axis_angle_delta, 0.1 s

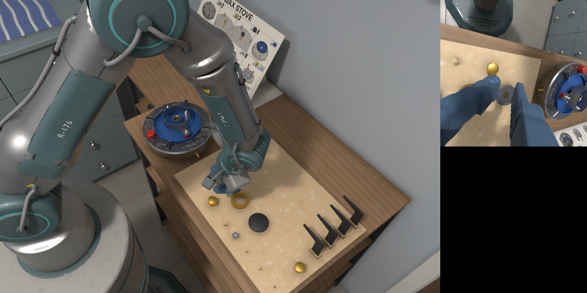R 406 -81 123, 0 43 -90, 24 88 42, 22. Camera 70 -460 893, 43 45 -78, 72 -69 -1

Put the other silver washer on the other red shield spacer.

position: -0.8 -2.1 -1.0; rotation: -0.49 -0.19 0.85 8.8
